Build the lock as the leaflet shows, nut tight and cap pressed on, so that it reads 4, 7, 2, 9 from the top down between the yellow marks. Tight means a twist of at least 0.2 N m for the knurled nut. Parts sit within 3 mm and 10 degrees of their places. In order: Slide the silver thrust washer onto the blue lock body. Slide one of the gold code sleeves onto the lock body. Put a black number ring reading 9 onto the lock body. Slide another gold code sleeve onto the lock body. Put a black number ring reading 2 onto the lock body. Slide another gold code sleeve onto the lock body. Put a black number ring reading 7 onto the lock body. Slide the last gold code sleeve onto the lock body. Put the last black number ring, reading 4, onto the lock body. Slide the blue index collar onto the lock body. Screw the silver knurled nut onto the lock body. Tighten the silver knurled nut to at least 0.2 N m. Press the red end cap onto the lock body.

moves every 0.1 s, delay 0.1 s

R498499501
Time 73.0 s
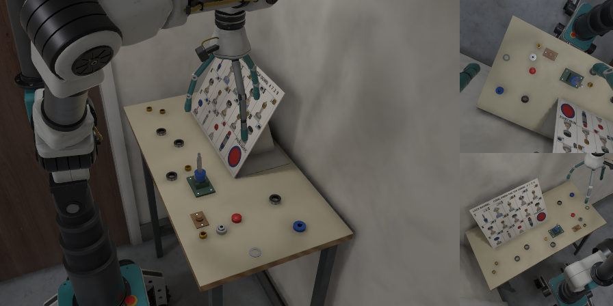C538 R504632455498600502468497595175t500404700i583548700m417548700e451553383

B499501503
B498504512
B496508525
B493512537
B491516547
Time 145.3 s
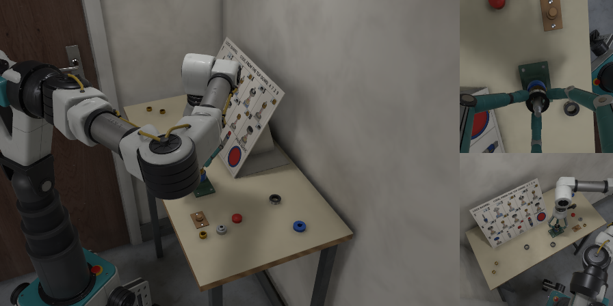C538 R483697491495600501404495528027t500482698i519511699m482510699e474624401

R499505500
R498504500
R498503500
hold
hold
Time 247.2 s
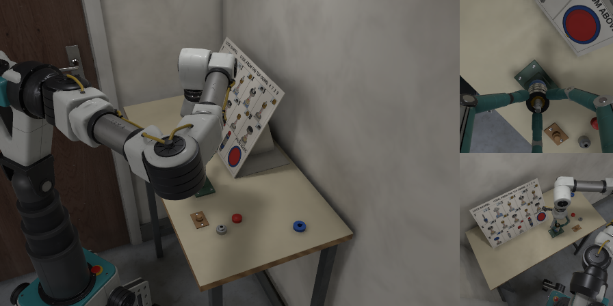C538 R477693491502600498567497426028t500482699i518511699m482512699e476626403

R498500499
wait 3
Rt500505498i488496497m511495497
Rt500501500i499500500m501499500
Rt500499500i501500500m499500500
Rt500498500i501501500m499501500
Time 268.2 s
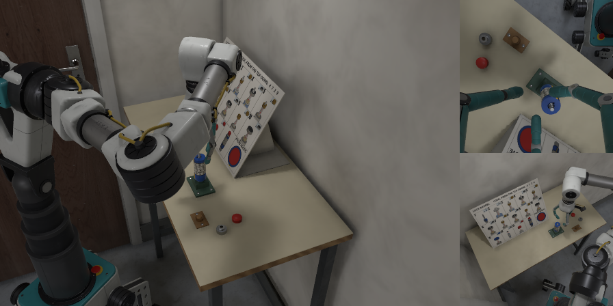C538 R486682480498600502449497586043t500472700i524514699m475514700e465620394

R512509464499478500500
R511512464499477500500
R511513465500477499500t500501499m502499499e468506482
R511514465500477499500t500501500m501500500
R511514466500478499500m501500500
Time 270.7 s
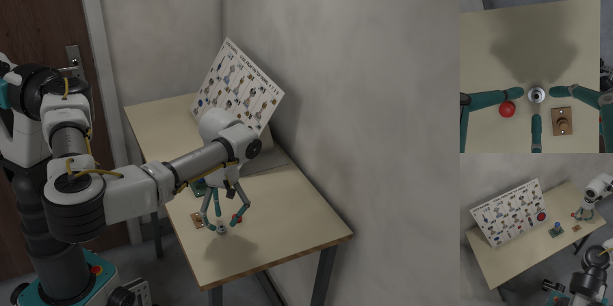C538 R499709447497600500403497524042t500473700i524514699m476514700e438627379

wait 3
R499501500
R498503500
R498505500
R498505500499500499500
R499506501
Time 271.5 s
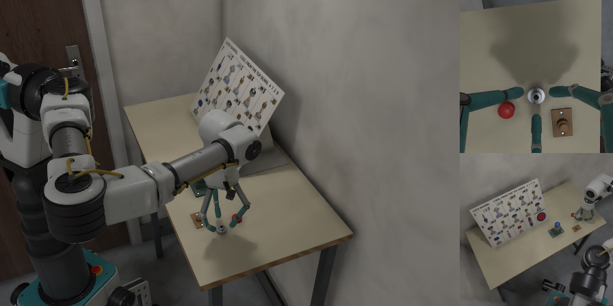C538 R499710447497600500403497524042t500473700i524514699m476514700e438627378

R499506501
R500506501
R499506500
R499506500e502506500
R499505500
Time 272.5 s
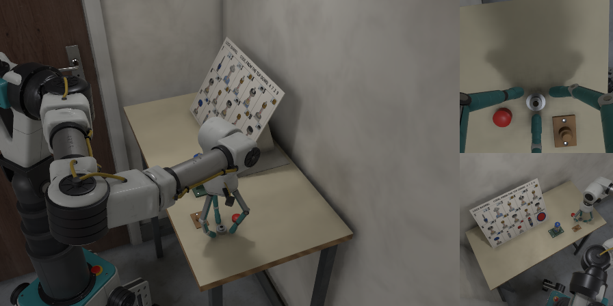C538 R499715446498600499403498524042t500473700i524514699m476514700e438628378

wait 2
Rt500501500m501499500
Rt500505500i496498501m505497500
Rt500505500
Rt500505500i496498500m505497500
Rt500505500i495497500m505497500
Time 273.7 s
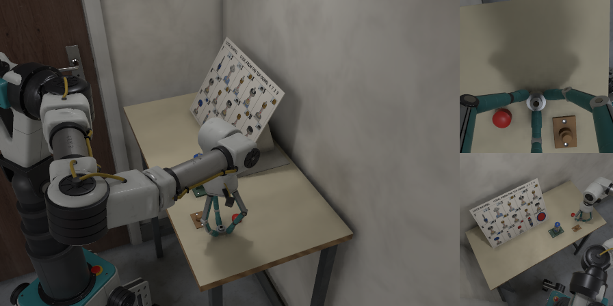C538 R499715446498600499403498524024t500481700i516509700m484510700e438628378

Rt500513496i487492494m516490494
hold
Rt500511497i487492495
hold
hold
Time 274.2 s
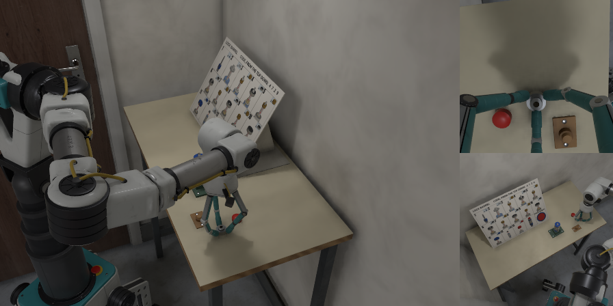C538 R499715446498600499403498524022t500483699i515509699m485509700e438628378

R499492501
R499485501500499500500
R499481501500494500500
R499480501500488500500
R499480501500482500500e500499500
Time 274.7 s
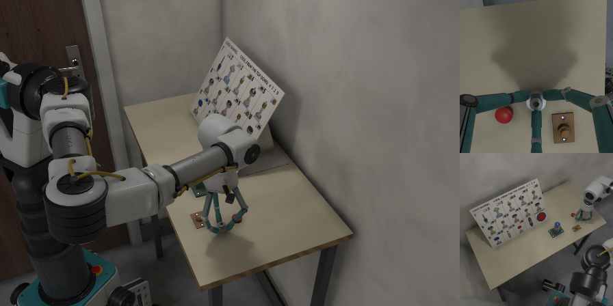C538 R499712446498600499402498522022t500482699i515508699m485509699e438627378

R499481501500478500500
R499481502500477500500
R498482503500476501500
R497482504499476500500e503500501
R497483506499476500500
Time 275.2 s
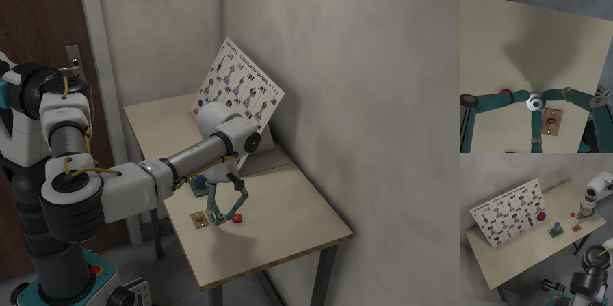C538 R498704448498600498401498488022t500482699i515508699m485509699e438626378

R496483509500476500500
R495484511500476501500
R495485513500476500500e509502503
R495487514500476500500
R495488515500476500500
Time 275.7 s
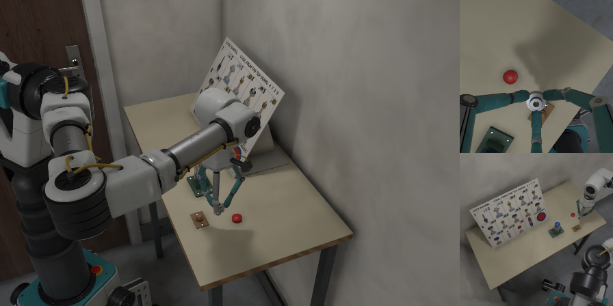C538 R496697452499600497411498454022t500482699i515508699m485509699e441626379

R494489514500476501500
R494489515500476500500
R494489515500476500500e511503505
R494489515500476500500
R495488515500476500500
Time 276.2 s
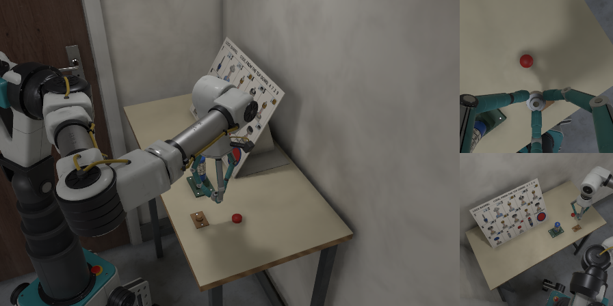C538 R493693458499600497433497426022t500482699i515508699m485509699e445626381

R495488515500476500500
R494488515500476500500
R494489514500476500500e513504506
R495489514500476500500
R494489514500476501500
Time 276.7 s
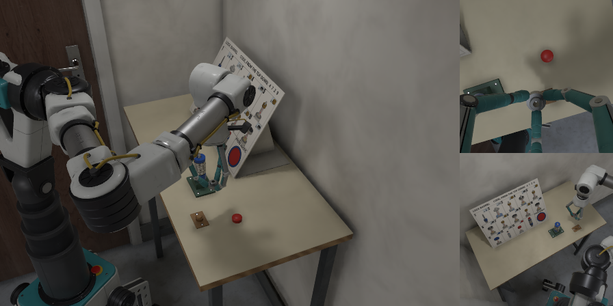C538 R490688464500600497463497407022t500482699i515508699m485509699e451627384

R494489515500476501500
R494489515500476500500
R494489515500476500500e510491507
R493490515500476500500
R493491515500476500500i486493495m514490495
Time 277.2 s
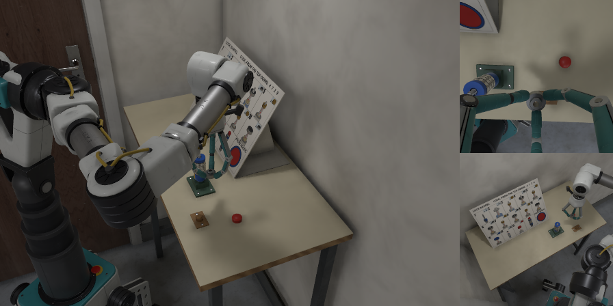C538 R488685469501600497495497400022t500482699i515508699m485509699e455626387

R493492516500476500500
R493493516500476500500
R493493517500476500500
R493494517500476500500
R493495517500476501500
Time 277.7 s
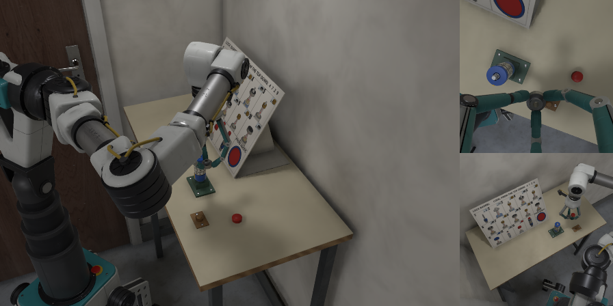C538 R485682475502600497530497405022t500483699i514509699m484509700e462625391

R492497516500476501500
R492498517500476500500
R492498517500477500500
R492498517500476500500i488491495m515491494
R492498518500477500500
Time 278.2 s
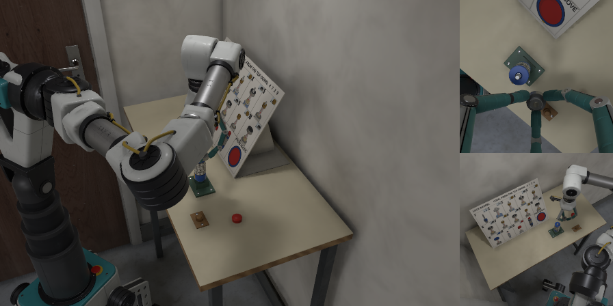C538 R481681482502600498564497423022t500483699i514509699m484509700e470626397

R492498520500481500500
R491499521500486500500
R492501517500492500500
R494504511
R496504505
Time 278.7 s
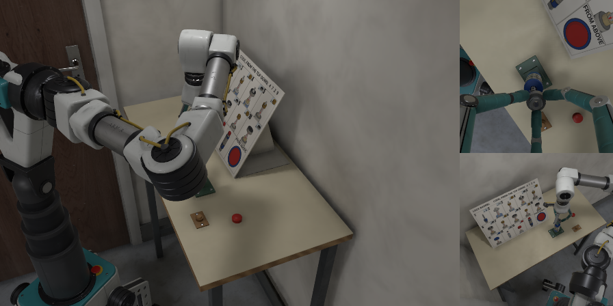C538 R479681490503600498580497440022t500482699i515508699m485509699e477627404

hold
Ri486493495
hold
hold
hold
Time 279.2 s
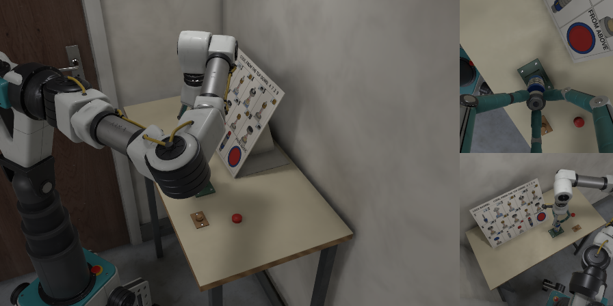C538 R478682490503600498580497440022t500482699i515509699m485509699e477627405

hold
R498498499
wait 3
R498499500
R498500500
R499501500500499501500e498503496
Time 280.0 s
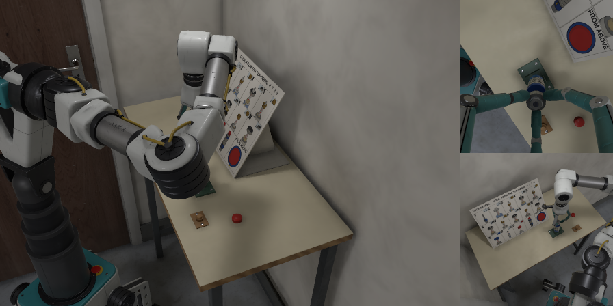C538 R478682490503600498580497440022t500482699i515509699m485509699e477626404

R499502500
R499503500501500501500
R499503500
R498502499i487492495
R498502499
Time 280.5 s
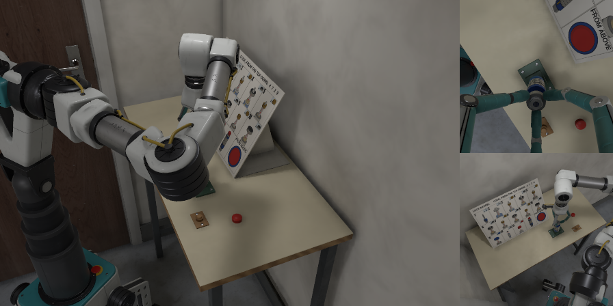C538 R478684490501600499580498441022t500482699i515509699m485509699e477627404

hold
R499500500
hold
hold
R498499500
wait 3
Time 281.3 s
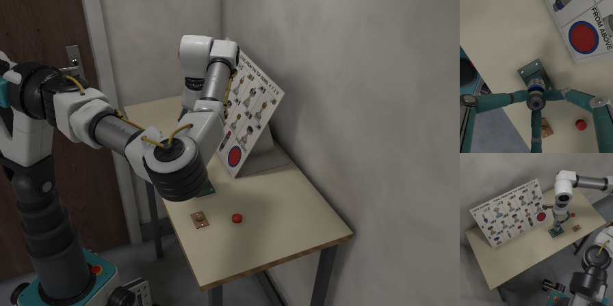C538 R478685490501600499580498441022t500482699i515509699m485509699e476627403

hold
R498500500
hold
R498501500
hold
R498500500
R499500500
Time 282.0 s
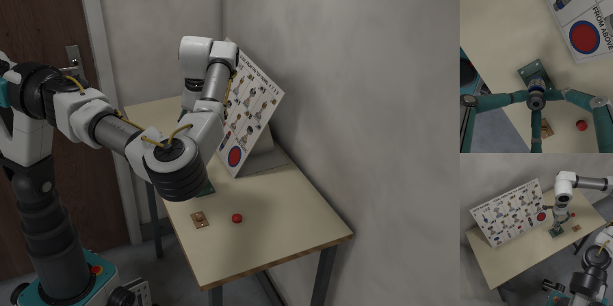C538 R478686490501600499580498441022t500482699i515509699m485509699e476627403

R499501500
R499501500
R498501500
R498501500
hold
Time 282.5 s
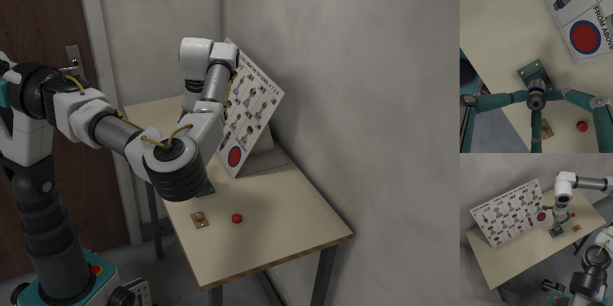C538 R478687490501600499580498441022t500482699i515509699m485509699e476627403

R498500500
Rt499511497i488492496
R498500500t499511497
Rt499511497
Rt499511497i488492495
R499498500t499512496i485491494m516489494
Rt499512496
hold
R498499500t499512497
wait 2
R499499500500502500500t499511497i488492496m515491495
R499499500500506500500
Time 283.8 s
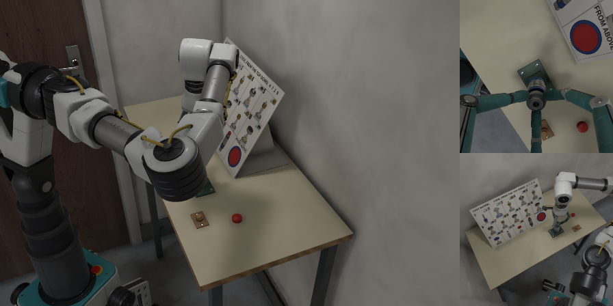C538 R478687490502600499580498441022t500482699i515508699m485509699e476627403

R498499500500512500500
R498500500500518500500
R498500500500523500500
R498499500500525500500i487494495m514489494
R498499500500525500500t499513496i484493494m515488493
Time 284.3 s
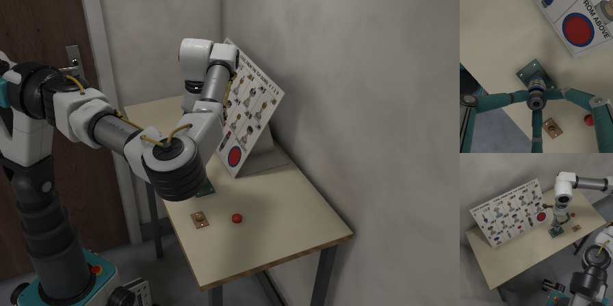C538 R478687491501600499568498427022t500482699i516508699m486510699e476626403

R498500500500525500500t499514495i482491493m517486492
R499500500500525500500t499511497i487494496m514489495
R499499500500525500500t499511497i486493495m514488494
R499499500500525500500t499513496i483492494m516487493
R498499500500526500500t499515495i481490493m518486492
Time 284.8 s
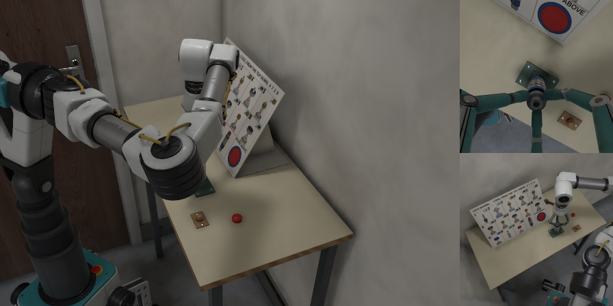C538 R478687491501600498537498407022t500483699i515508699m485509699e475625402

R498500500500526499500t499511497i487493496m514489495
R498500500500525499500t499511497
R498499500500525500500t499511497i486493495m515488494
R498499500500525500500t499513496i483491494m517487493
R498499500500525500500t499514495i481490492m518486492
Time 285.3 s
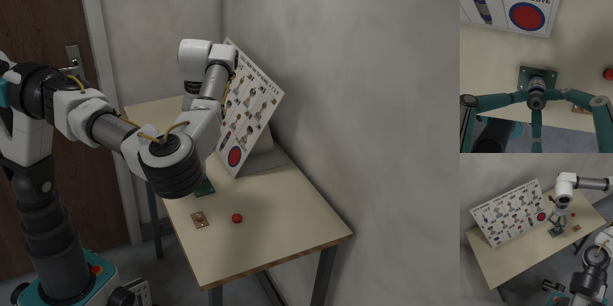C538 R479687492500600498500498400022t500483699i515509699m485509699e475624402

R498500500500525500500t499515495i480490492m519486492
R498500500500525500500t499513496i483492494m517487493
R498499500500525500500t499510498i487493496m514489495
R498499500500525500500t499512497i485492495m516488494
R498499500500525500500t499514496i483491494m518487493
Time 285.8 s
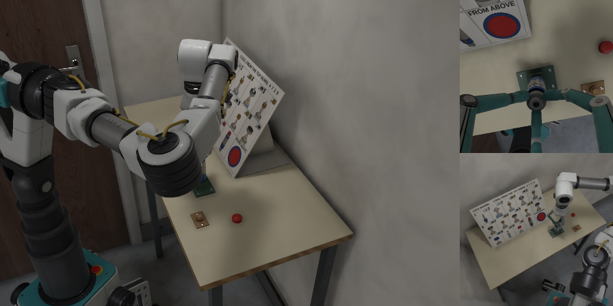C538 R480687493499600498463498407022t500483699i515509699m485509699e474623402

R498500501500525500500t499516495i480490493m519486492
R498500501500525500500t499513496i483492494m516488493
R498499500500525500500t499512496i486493495m515489494
R499499500500525500500t499513496i484492494m516488493
R499500500500525500500t499515495i481491493m518486492
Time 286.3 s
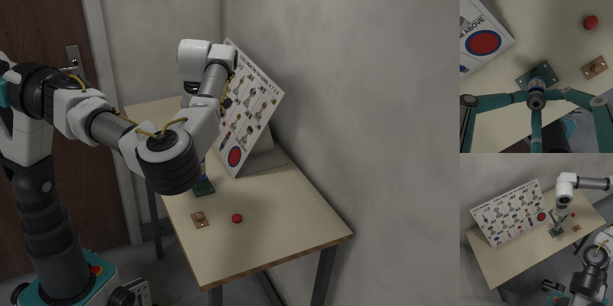C538 R480687493499600499432498427022t500482699i515508699m485509699e474621401

R498500500500525500500t499513496i483492494m516488493
R498499500500525500500t499511497i486493495m515489494
R498499500500525500500t499513496i484492494m517488493
R498499500500526500500t499515495i481491493m518486492
R498500500500525500500t499515495i480490492m519486492
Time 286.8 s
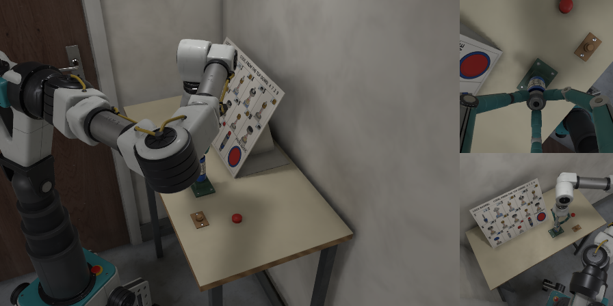C538 R481687493498600499410498457022t500483699i515508699m485509699e473620401

R499500501500525500500t499513496i484492494m516488493
R499499501500525500500t499511497i486493495m514490494
R499499501500525500500t499513496i484492494m517488493
R498499500500525500500t499514495i481490493m518487492
R498500500499525500500t499513496i484492494m517488493
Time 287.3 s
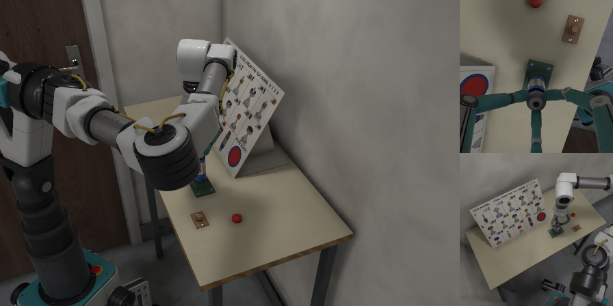C538 R482687492498600500400498496022t500483699i515509699m485509699e473618401

R498500500499525500500t499511497i487493495m514490494
R499499501500525500500
R499499500500525499500t499512497i485492495m516488494
R499499500500526499500t499514496i482491494m517487493
R498500500500526500500t499512496i484493494m516488493
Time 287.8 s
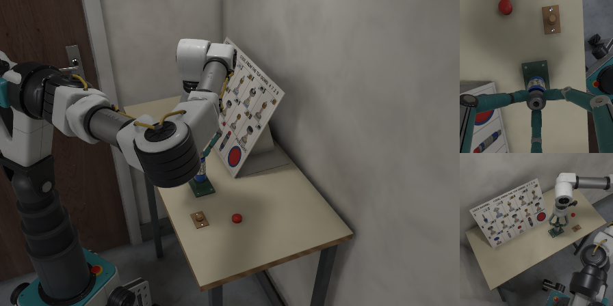C538 R483687491498600500404498530022t500482699i515508699m485509699e473617402

R499500501500525500500t499511497i487494496m514490495
R499499500500525500500t499512496i486493495m515489494
R499499500500525500500t499513496i483492494m516488493
R499500500500525500500t499515495i481491493m518487492
R498500501500525500500t499511497i487494496m514490495
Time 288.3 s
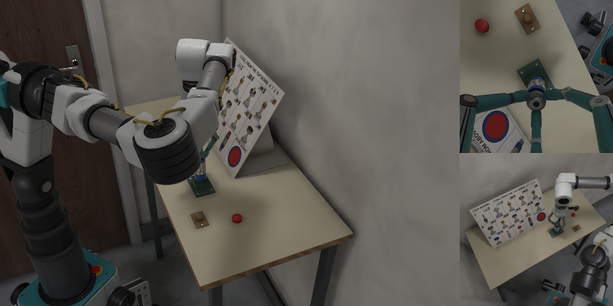C538 R483687490498600501422498563022t500482699i515508699m485508699e473616402

R498499501500525500500t499511497
R498499501500521500500t499512497i485492495m516489494
Rt499514496i482491494m517488493
Rt499516495i480490492m519487492
Rt499516495
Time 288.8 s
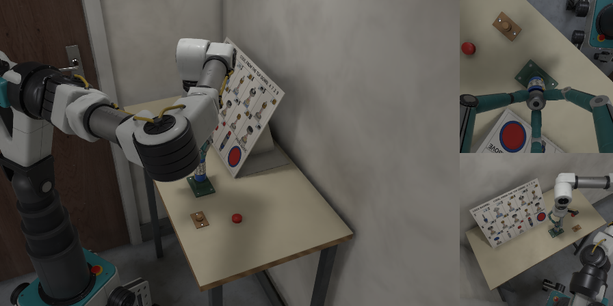C538 R483687490499600501447498584022t500482699i515508699m485508699e473615403

Rt499511497i487494496m514490495
hold
Ri487493496m513493496
Rm513492495
hold
hold
hold
Rt500510497i488493496m513493496
Rm512493496
hold
Rt500509497i488494496
hold
hold
Rt500508498i490495497m510494497
Rt500507498i492495497m508495497
Rt500508498i490495497m510494497
Ri489494496m511493496
Rt500509498
hold
Rt500508498i491495497m510494497
Ri490494496m511493496
Rt500509497i489494496
hold
Rt500506498i492496497m508495497
Ri492496498
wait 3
Rt500503499i496498499m504497499
Rt500499500i499500500m500500501
Ri501501500m499501500
Rt500499500i502501500m499501500
Rt500498500i502501500m498501499
Rt500497500i502501500m498501500
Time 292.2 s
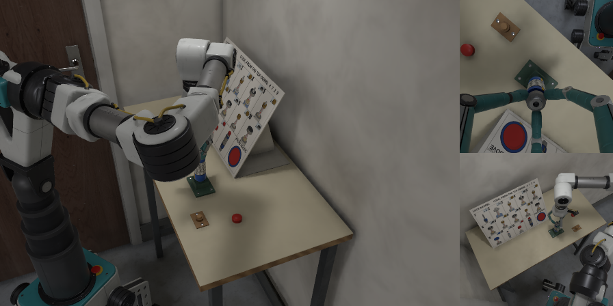C538 R483687490499600501447498585027t500480699i517510700m483510700e473615403

Ri502501500m498501500
Ri502501500m498501500
Rm498501500
Ri501501500
Rt500499500
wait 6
R498498500500493500500
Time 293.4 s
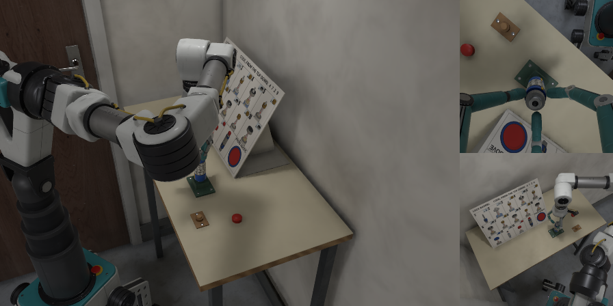C538 R483687490499600501447498585034t500476699i520512700m480512700e473615403

R498498500500481500500
R499498500500470500500
R499499500500463500500
R499499500499461500500
R498499500499461500500
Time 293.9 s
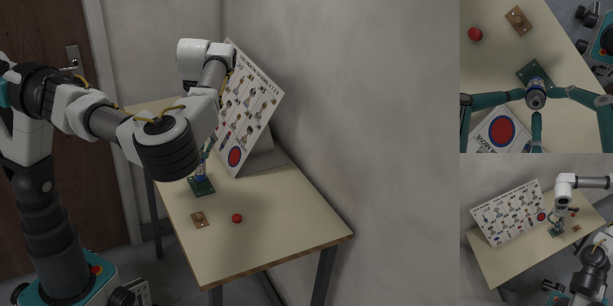C538 R483687490498600500425498566034t500476699i520512700m480512700e473615402

R498499500500461500500
R498498500500461500500
R498498500500461500500
R498498500500461500500
R499499500500461500500
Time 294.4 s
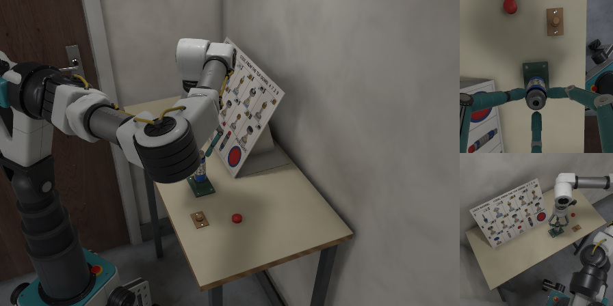C538 R482687492498600499401498514034t500476699i520512700m480512700e474615402

R499499500500461500500
R499499500499460500500
R499499500499460499500
R498499500500461499500
R498498499500461500500
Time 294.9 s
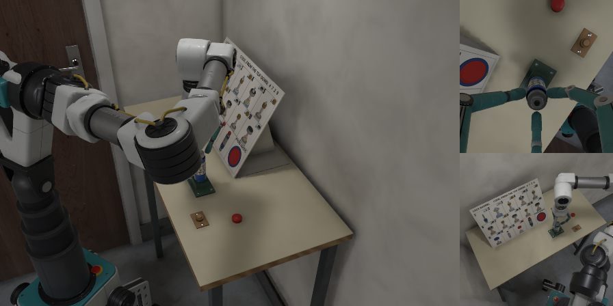C538 R481687493499600497410498457034t500476699i520512700m480512700e474616403

R498498499500461500500
R499499500499461500500
R499499500499461500500
R499499500499461500500
R499499500500461500500
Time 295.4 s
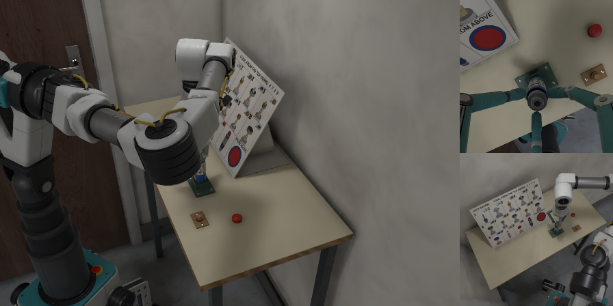C538 R480687493501600497453497412034t500476699i520512700m480512700e474617402

R498499500500461500500
R498498500500460500500
R498498500500460500500
R498498500500461500500
R498499500499461500500
